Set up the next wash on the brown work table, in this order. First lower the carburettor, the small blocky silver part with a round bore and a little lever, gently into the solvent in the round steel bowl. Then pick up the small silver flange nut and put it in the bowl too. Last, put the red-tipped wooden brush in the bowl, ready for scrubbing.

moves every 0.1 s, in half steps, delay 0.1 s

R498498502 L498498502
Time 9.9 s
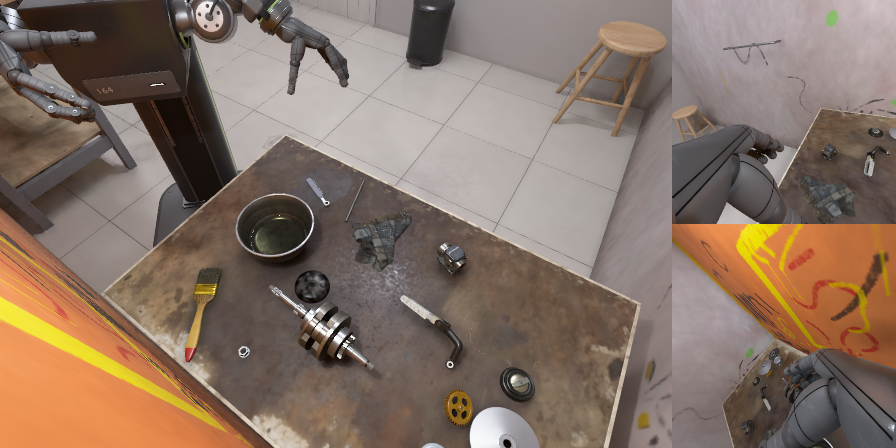C554 R421563354593531521508539408080t513490603i518589604m503589605r489590602l476588586e316527405 L491598398511586450402500478081t513510603i518411604m503411605r489410602l476412586e485546485

hold
Li501500500r500509501l500502501
Lm501500500r500536496l502520506
Li502500500m502500500r502553473l505545497
Lr502543457l506551473
Lr502519463l503531461
Ll501510471
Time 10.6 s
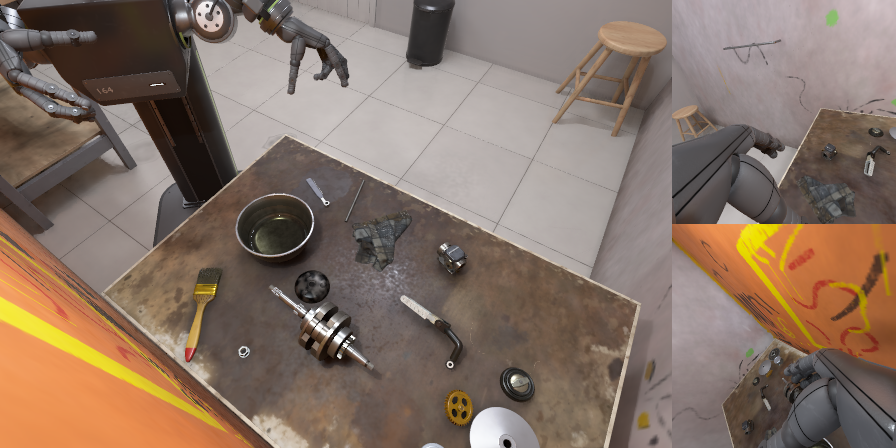C554 R421563354593531521508539408080t513490603i518589604m503589605r489590602l476588586e316527405 L491598398511586450403500478081t513510603i520411604m505411605r491464577l481458582e485546485

Ll500500487
Li500501500r500500496l501500495
L510498495496498500500t500494501i500509501m500506500e498496498
L529500485490496501500t500489501i500514501m500512500e492490497
L555500470484494504500t500488501i500513500m500512500e483478492
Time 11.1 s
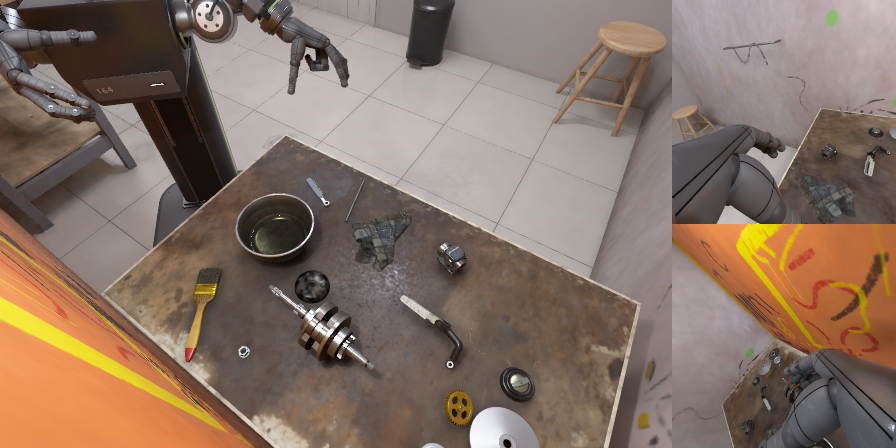C554 R421563354593531521508539408080t513490603i518589604m503589605r489590602l476588586e316527405 L491598397511586450403499478081t513509604i520414605m505412605r491467557l482468550e485546485

L576502460479490506500t500490500i500505500m500510500e493484487
L596508454475488507500t500495500i500502500m500505500e514504480
L610516453474486505500i500502500m500501500
L618530456476486502500t500492500i500505500m500503500r500499498l500499499
L619542460480484502500t500499500i500501500m500501500r500499499l500499500
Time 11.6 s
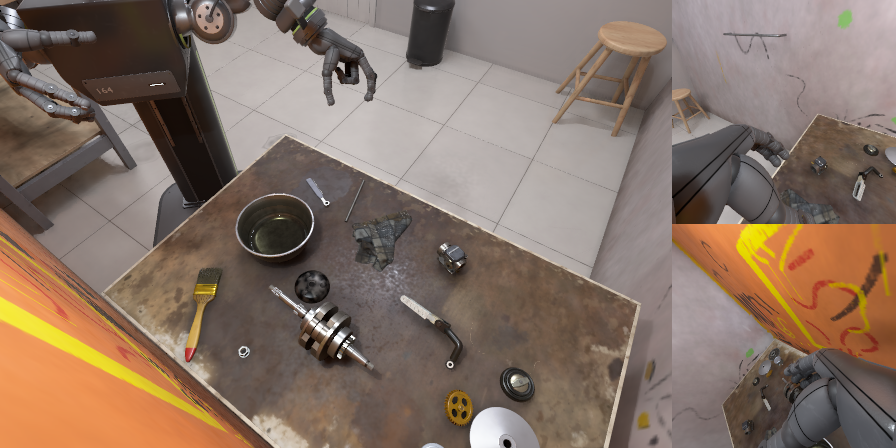C554 R421563354593531521508539408080t513490603i518589604m503589605r489590602l476588586e316527405 L511600387512577438405491471056t513495605i520427605m505426605r491467556l482468550e488548480

L615556464484484500500i500499500m500501500
L609568467488484497500l500500501
L601580470491486495500t500501500
L596590472495488492500
L586600473499490492500
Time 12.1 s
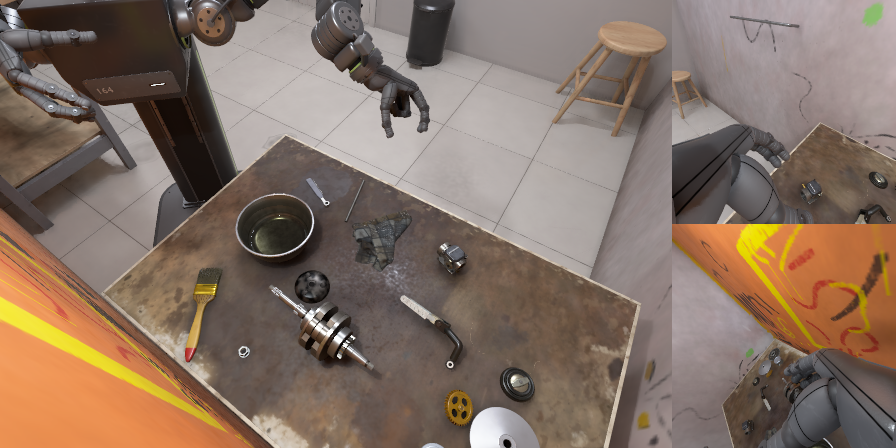C554 R421563354593531521508539408080t513490603i518589604m503589605r489590602l476588586e316527405 L533611380518571432408487463055t513494605i520427605m505427605r491466555l482467550e497557472

L578608474503490490500
L564608473507492489500e541606450
L552606475509494489500e533610452
L544600479511496489500e518570444
L540598478513498493500e503522415
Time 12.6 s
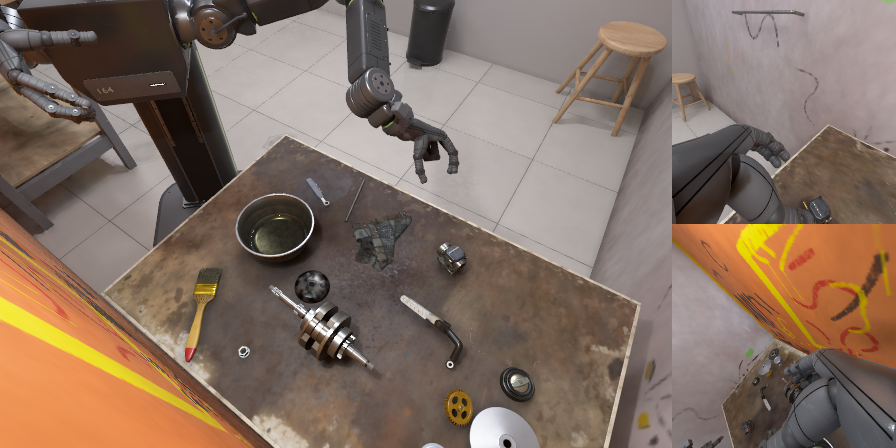C554 R421563354593531521508539408080t513490603i518589604m503589605r489590602l476588586e316527405 L550634373526572436410494457055t513494605i520427605m505427605r491466555l482467550e506577461

L533594469516500498500
L522582462516500502500
R496500500 L514568464515500505500
L506540477
L501518492
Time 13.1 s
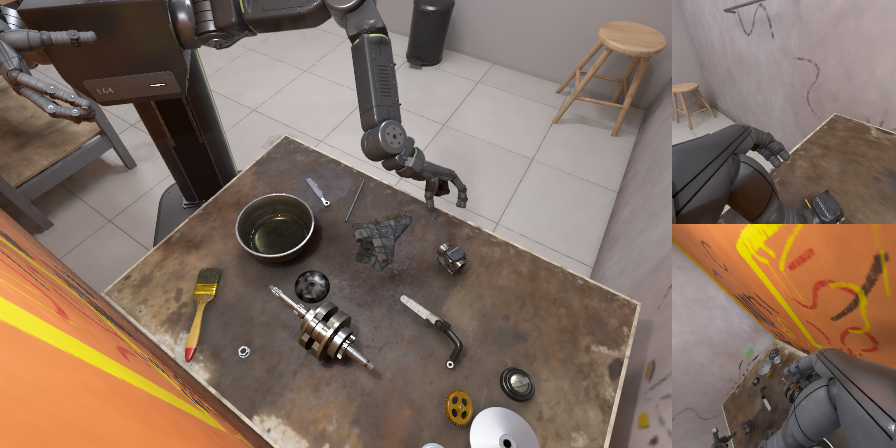C554 R421563354593531521508539408080t513490603i518589604m503589605r489590602l476588586e316527406 L557655366527579445410501456055t513494605i520427605m505427605r491466555l482467550e505580439

hold
L498498502
hold
hold
L498498502494498505500
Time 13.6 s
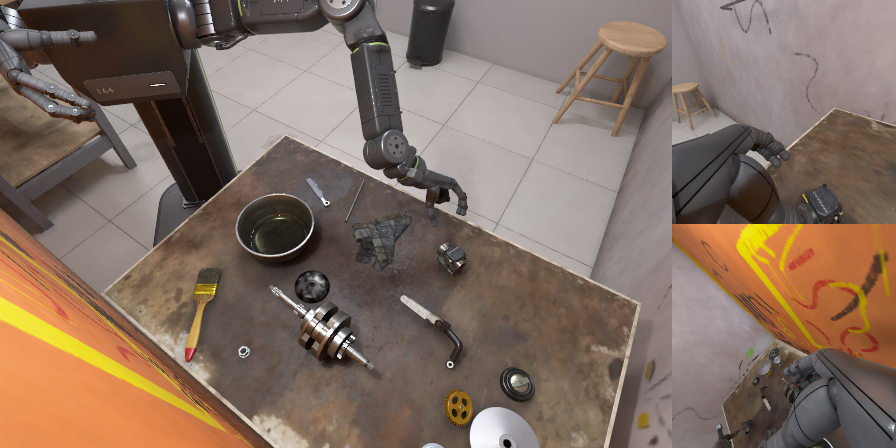C554 R421563354593531521508539408080t513490603i518589604m503589605r489590602l476588586e316527405 L557656365527580446410500456055t513494605i520427605m505427605r491466555l482467550e505580438

L496498504483490514500e503500510
L497498506465478530500e504498522
L497496506444464546500e507498525
L494492503424448562500e508500539
L492482497403434578500e509504551
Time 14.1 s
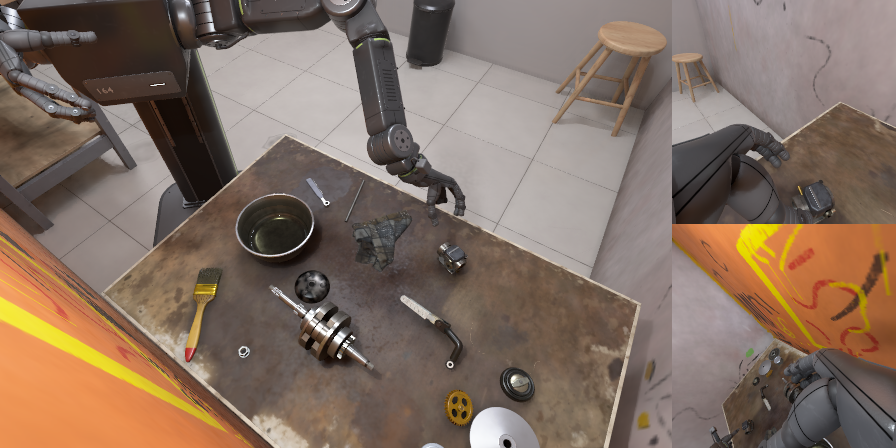C554 R421563354593531522508539408080t513490603i518589604m503589605r489590602l476588586e316527405 L557656366522573435417479448055t513494605i520427605m505427605r491466555l482467550e505580441

L493470489385420594500e510512559
L496456482368406608500e511522565
L506438477354394623500e509530567
L518424478341386639500e507542568
L535414484331382654500e506558560
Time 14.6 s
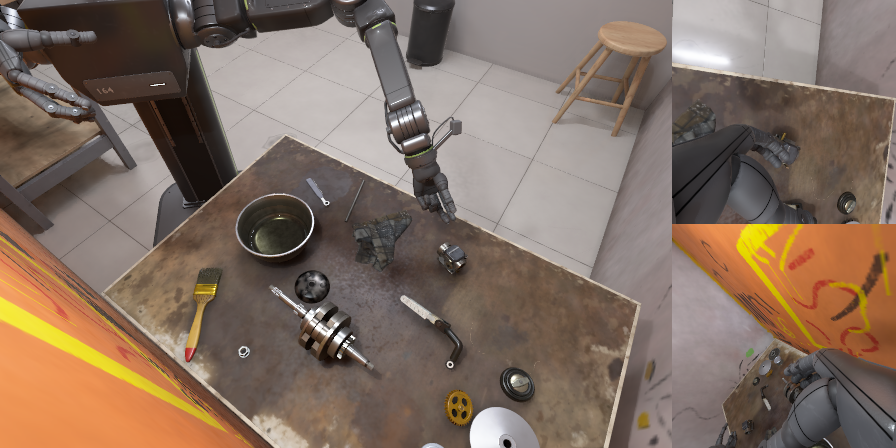C554 R421563354593531522508539408080t513490603i518589604m503589605r489590602l476588586e316527405 L558646361545514412505401487055t513494605i520427605m505427605r491466555l482467550e508584456

Re502502496 L550414499324382665500e503568552
L562428514318384671500
L569452527317386673500
L566486538320390669500e497592506
L552520539325394662500e493590491
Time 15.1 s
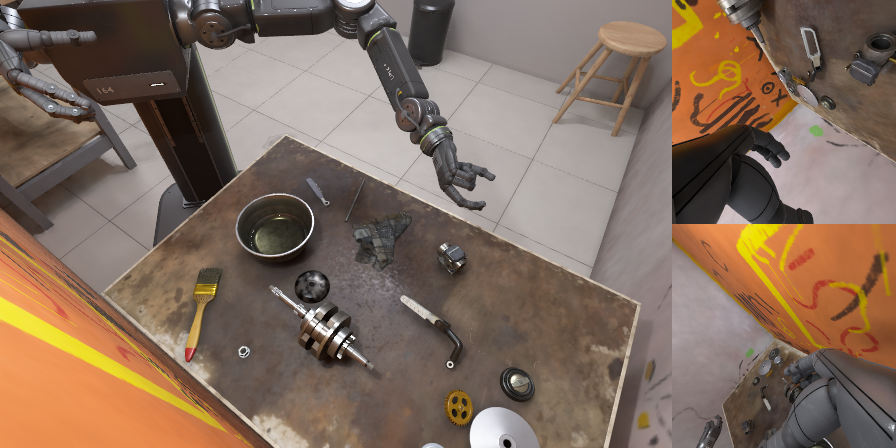C554 R421563354593531522508539408080t513490603i518589604m503589605r489590602l476588586e316527405 L570631363590519462539500592055t513494605i520427605m505427605r491466555l482467550e508595464

L529552533336396651500e491578475
L504574522353400639500e490574461
L479588508374406627500e489564453
L455590494395412613500e487554449
L438582486418420599500e487542449
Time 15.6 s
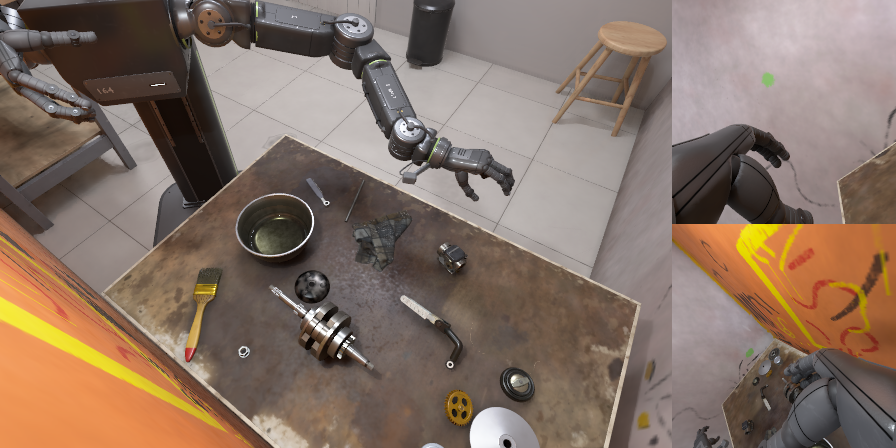C554 R421563354593531521508539408080t513490603i518589604m503589605r489590602l476588586e316527405 L576644369557574464427566519055t513494605i520427605m505427605r491466555l482467550e507612459

L430568481438432583500e489530451
L432552481456446565500e492520457
L444536484471460547500e493514467
L461520490483474530500
L479510494492488517500
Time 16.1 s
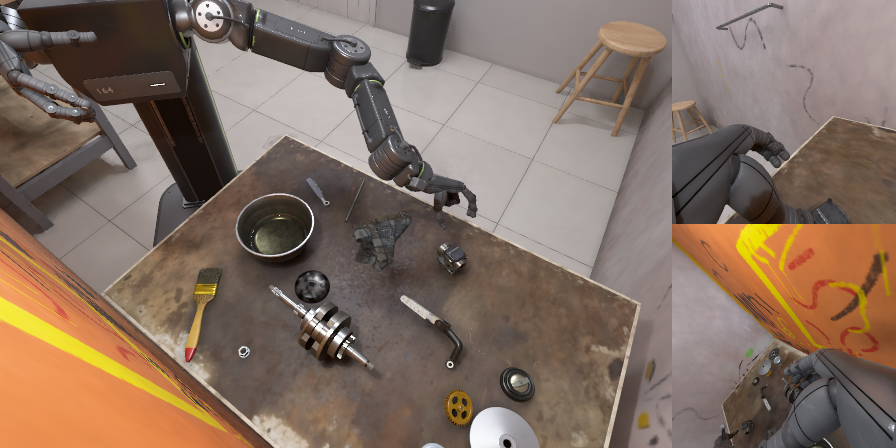C554 R421563354593531521508539408080t513490603i518589604m503589605r489590602l476588586e316527405 L561659365531580448411505455055t513494605i520427605m505427605r491466555l482467550e504618449

hold
hold
hold
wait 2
L496496502
L496494504
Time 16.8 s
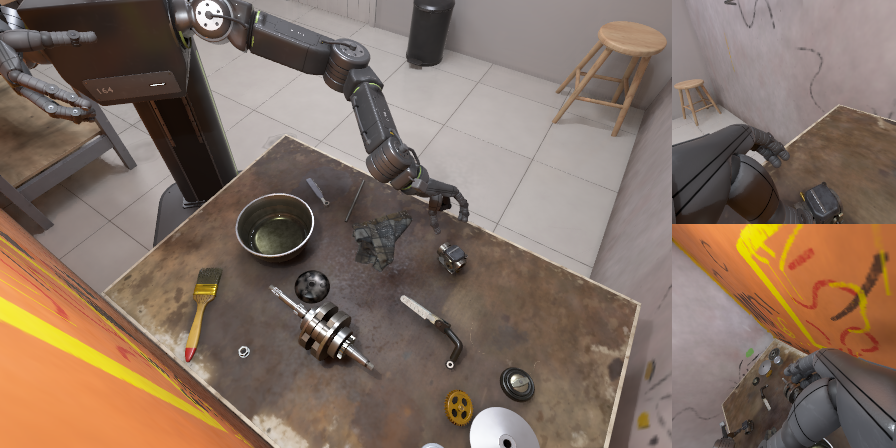C554 R421563354593531521508539408080t513490603i518589604m503589605r489590602l476588586e316527405 L559660364528580447412500452055t513494605i520427605m505427605r491466555l482467550e504619448

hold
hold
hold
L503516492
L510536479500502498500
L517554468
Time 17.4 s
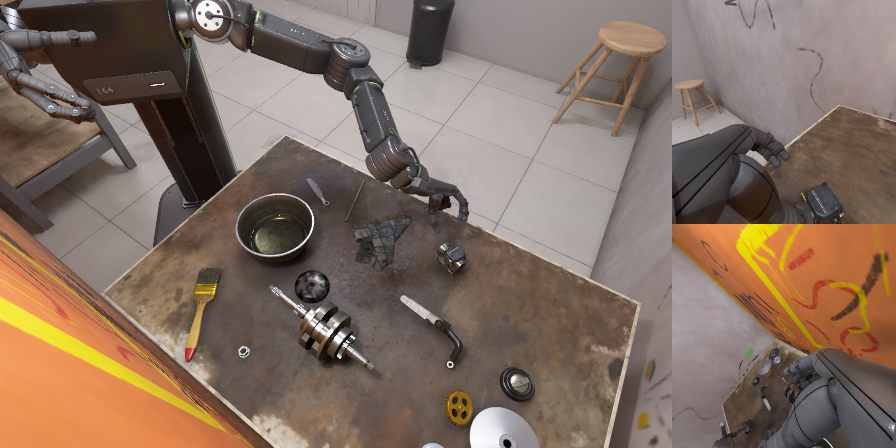C554 R421563354593531521508539408080t513490603i518589604m503589605r489590602l476588586e316527405 L559660364528580447412500452055t513494605i520427605m505427605r491466555l482467550e504619448

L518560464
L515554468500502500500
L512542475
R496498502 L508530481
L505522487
